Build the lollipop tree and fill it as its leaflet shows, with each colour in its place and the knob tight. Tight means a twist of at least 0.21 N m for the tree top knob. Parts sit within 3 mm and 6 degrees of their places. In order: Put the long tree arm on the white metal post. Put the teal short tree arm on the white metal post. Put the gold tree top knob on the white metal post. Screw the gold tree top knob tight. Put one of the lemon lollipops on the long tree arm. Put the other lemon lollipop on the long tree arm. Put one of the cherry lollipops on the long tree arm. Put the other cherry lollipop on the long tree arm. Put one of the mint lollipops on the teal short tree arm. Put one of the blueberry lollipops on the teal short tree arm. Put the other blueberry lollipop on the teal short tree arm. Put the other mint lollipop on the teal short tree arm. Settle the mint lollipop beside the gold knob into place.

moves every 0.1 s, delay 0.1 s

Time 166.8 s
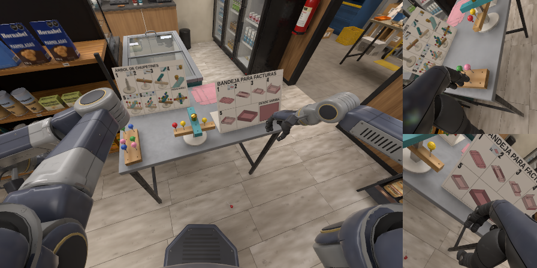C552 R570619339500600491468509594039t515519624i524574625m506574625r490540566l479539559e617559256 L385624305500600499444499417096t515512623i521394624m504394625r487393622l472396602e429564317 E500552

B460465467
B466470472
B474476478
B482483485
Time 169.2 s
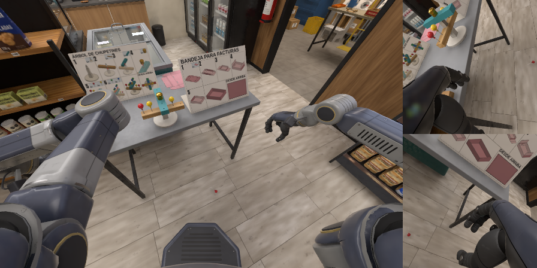C552 R570621339500600491468509594039t515519624i524574625m506574625r490540566l479539559e620559252 L385626305500600499444499417096t515512623i521394624m504394625r487393622l472396602e433564315 E500552

R500518499e500519501 L500519499e501519500
R499517499e500518501 L500517499e501518500
R499517499e500518502 L500517499e501517500
R500518499e500518501 L500518499e500517500
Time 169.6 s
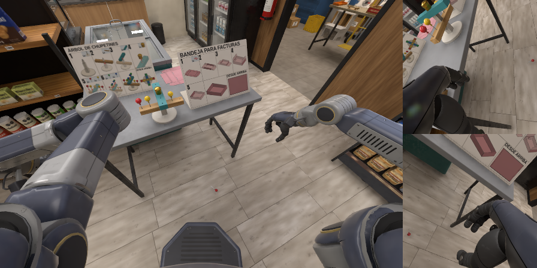C552 R570621339500600491468509594039t515519624i524574625m506574625r490540566l479539559e620560252 L385627305500600499444499417096t515512623i521394624m504394625r487393622l472396602e433565315 E500552

R500518499e500519501 L499518500e500518500
R500518499e500519501 L499518499e500519500
R500518499e500519501 L500518499e501519500
R500516499e500518501 L500517499e501518500
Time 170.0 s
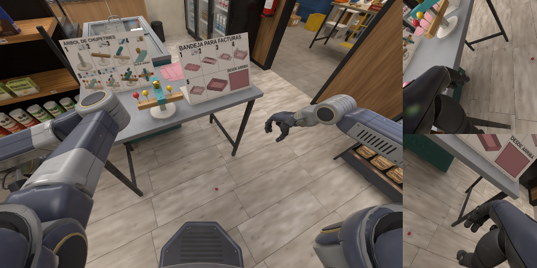C552 R570621339500600491468509594039t515519624i524574625m506574625r490540566l479539559e620559252 L385627305500600499444499417096t515512623i521394624m504394625r487393622l472396602e433564315 E500552

R500516499e500518501 L500517499e501518500
R499516499e500518501 L500517499e500517500
R499519499e500520502 L500519499e501519500
R500518499e500519501 L500518499e501519500
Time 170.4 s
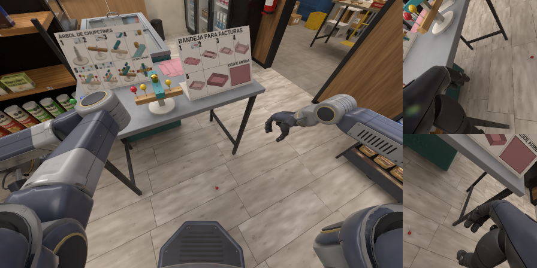C552 R570621339500600491468509594039t515519624i524574625m506574625r490540566l479539559e620561252 L385626305500600499444499417096t515512623i521394624m504394625r487393622l472396602e433565315 E500552

R500518499e500518501 L500518499e500519500
R500518499e500519501 L499519499e500519500
R499517499e500519501 L499518499e500518500
R500517499e500518501 L500517499e501518500
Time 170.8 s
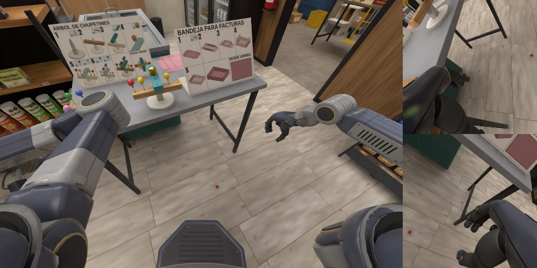C552 R570621339500600491468509594039t515519624i524574625m506574625r490540566l479539559e620559252 L385627305500600499444499417096t515512623i521394624m504394625r487393622l472396602e433564315 E500552

R500519499e500518501 L500518499e501518500
R500516499e500516501 L500516499e501516500
R500514499e500515501 L500514500e501514500
R500513499e500515501 L500514500e501515500
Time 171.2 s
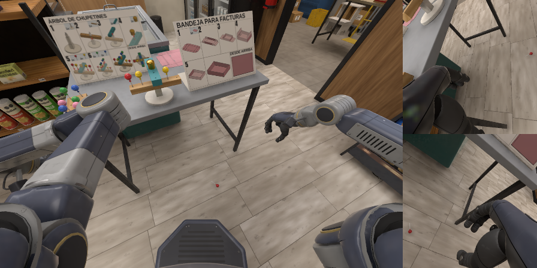C552 R570621339500600491468509594039t515519624i524574625m506574625r490540566l479539559e620560252 L385627305500600499444499417096t515512623i521394624m504394625r487393622l472396602e433565315 E500552

R500514499e500516502 L500515499e500516500
R499519499e500520502 L500519499e500519500
R499522499e500522502 L499522499e500522500
R500521500e500522501 L499522499e500522500
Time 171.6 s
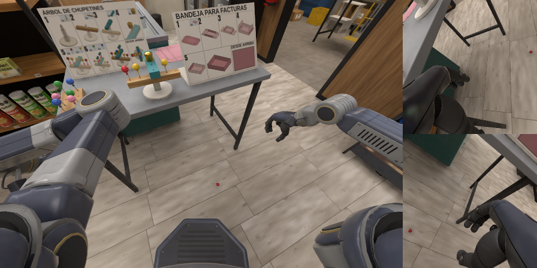C552 R570621339500600491468509594039t515519624i524574625m506574625r490540566l479539559e620559252 L385626305500600499444499417096t515512623i521394624m504394625r487393622l472396602e433564315 E500552

R500520500e500521501 L500521499e501521500
R500518499e500519501 L500518499e501519500
R500517499e500518501 L500516499e501518500
R500517499e500518501 L500517499e500517500
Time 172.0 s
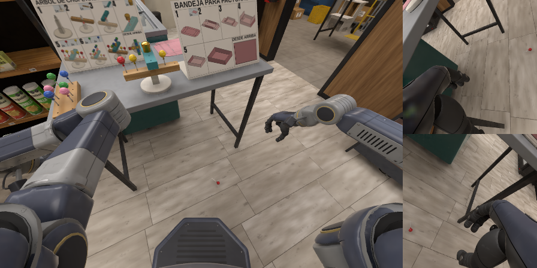C552 R570621339500600491468509594039t515519624i524574625m506574625r490540566l479539559e620560253 L385626305500600499444499417096t515512623i521394624m504394625r487393622l472396602e433565315 E500552

R499518499e500520501 L500519499e500519500
R499520499e500521501 L500521500e500521500
R500521499e500521501 L500521500e501522500
R500521499e500522501 L500521499e500522500
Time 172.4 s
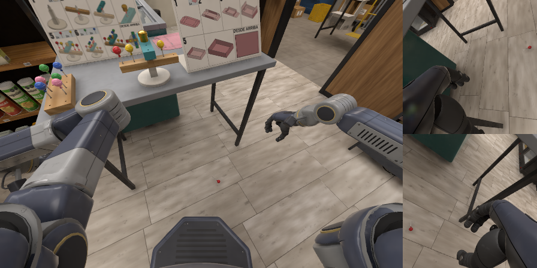C552 R570620339500600491468509594039t515519624i524574625m506574625r490540566l479539559e620559253 L385626305500600499444499417096t515512623i521394624m504394625r487393622l472396602e433564315 E500552

R500520499e500522501 L499521499e500522500
R500519499e500521501 L499520499e500521500
R500517500e500519501 L500517499e501519500
R500513500e500516501 L500513499e500515500
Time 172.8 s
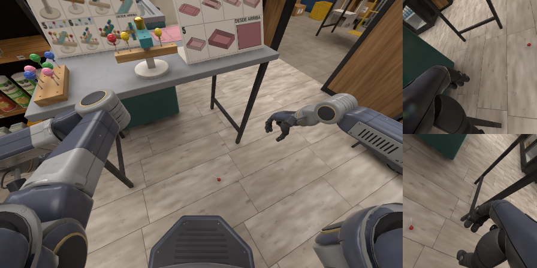C552 R570620339500600491468509594039t515519624i524574625m506574625r490540566l479539559e620559252 L385626305500600499444499417096t515512623i521394624m504394625r487393622l472396602e433564315 E500552

R500510499e500512501 L500511499e500512500
R500507499e500508501 L500508499e501509500
R500504499e500504501 Le501504500
hold
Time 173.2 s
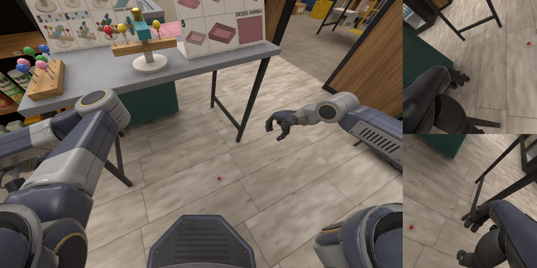C552 R570619339500600491468509594039t515519624i524574625m506574625r490540566l479539559e620559252 L385625305500600499444499417096t515512623i521394624m504394625r487393622l472396602e433564315 E500552

hold
hold
L500502500
R499503500e500505501 L500505500e500505500
R499508500e500510501 L500509499e500509500
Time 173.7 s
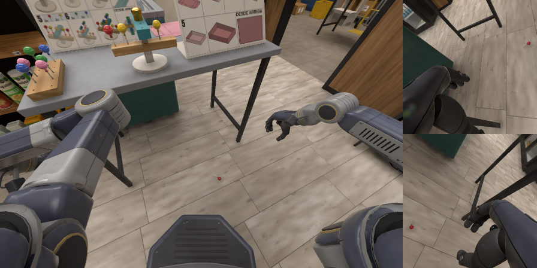C552 R570619339500600491468509594039t515519624i524574625m506574625r490540566l479539559e620559253 L385625305500600499444499417096t515512623i521394624m504394625r487393622l472396602e434564315 E500552

R500513499e500514501 L500512499e500513500
R500517499e500517501 L499516499e500517500
R500521499e500521501 L500522499e500521500
R500524500e500524501 L500525500e500524500
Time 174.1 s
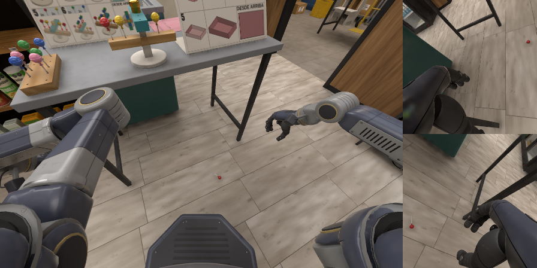C552 R570619339500600491468509594039t515519624i524574625m506574625r490540566l479539559e620560253 L385625305500600499444499417096t515512623i521394624m504394625r487393622l472396602e433565315 E500552

R500527499e500526501 L500527500e501526500
R500525499e500525501 L500525499e500524500
R500523499e500524501 L500523499e500523500
R500521500e500523501 L499521499e500523500
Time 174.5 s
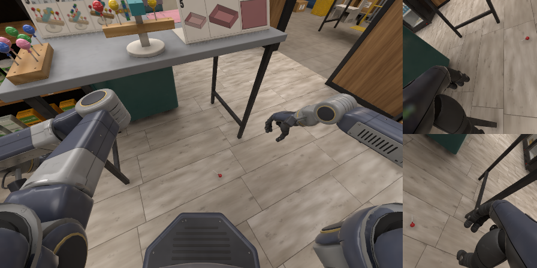C552 R570620339500600491468509594039t515519624i524574625m506574625r490540566l479539559e620560253 L385626305500600499444499417096t515512623i521394624m504394625r487393622l472396602e433565315 E500552

R500521500e500522501 L500521500e501522500
R500521499e500521501 L500522500e501521500
R499520499e500520501 L500520499e500520500
R499520499e500521501 L500520499e500521500
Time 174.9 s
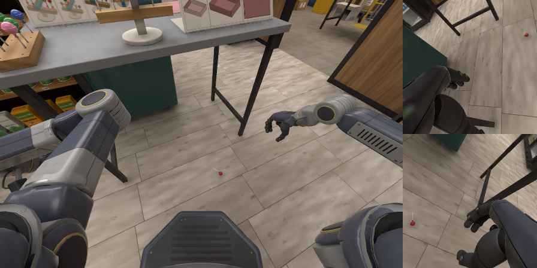C552 R570621339500600491468509594039t515519624i524574625m506574625r490540566l479539559e620560253 L385626305500600499444499417096t515512623i521394624m504394625r487393622l472396602e433565315 E500552

R500521500e500523501 L500521500e500522500
R500522500e500523501 L500522500e500523500
R500521499e500523501 L500522499e500523500
R500522499e500523501 L500523499e500524500
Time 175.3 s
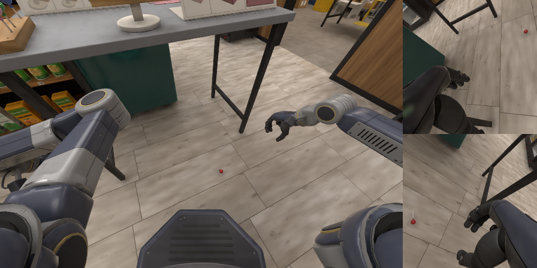C552 R570620339500600491468509594039t515519624i524574625m506574625r490540566l479539559e620561253 L385626305500600499444499417096t515512623i521394624m504394625r487393622l472396602e433566315 E500552

R500522499e500523501 L500523499e500523500
R500523500e500523501 L500523500e500523500
R500522500e500523501 L499522500e500523500
R500521499e500523501 L499521500e500522500
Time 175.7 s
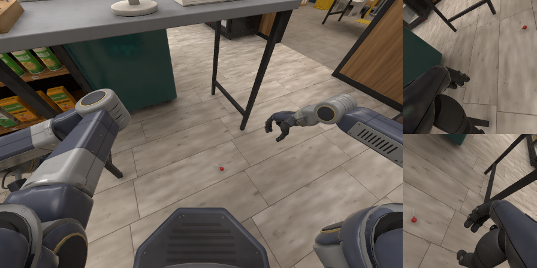C552 R570620339500600491468509594039t515519624i524574625m506574625r490540566l479539559e620560253 L385626305500600499444499417096t515512623i521394624m504394625r487393622l472396602e433565315 E500552

R500521499e500522501 L500521499e500522500
R500522499e500522501 L500522499e501523500
R500521500e500521501 L500521499e501522500
R500518500e500520501 L500519500e501519500
